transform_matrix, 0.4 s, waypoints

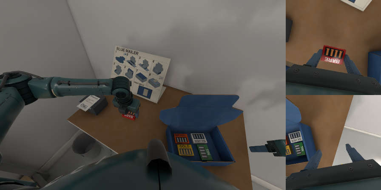R 301 -457 120, 27 3 -96, 10 -99 0, 78. L 417 107 120, 17 -3 -98, -24 -97 -1, 69. Base. Camera 110 8 574, 70 7 -71, 10 -99 0
right matrix: 0.958 0.105 0.266 0.301 0.101 -0.995 0.027 -0.457 0.268 0.001 -0.963 0.120; gripper: 0.078
left matrix: 0.956 -0.238 0.172 0.417 -0.237 -0.971 -0.028 0.107 0.174 -0.014 -0.985 0.120; gripper: 0.069
base: 0.000 0.000 0.000

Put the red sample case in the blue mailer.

right matrix: 0.958 0.105 0.267 0.301 0.101 -0.994 0.027 -0.457 0.268 0.001 -0.963 0.121
left matrix: 0.984 0.052 0.172 0.300 0.050 -0.999 0.015 0.009 0.173 -0.007 -0.985 0.118; gripper: 0.060
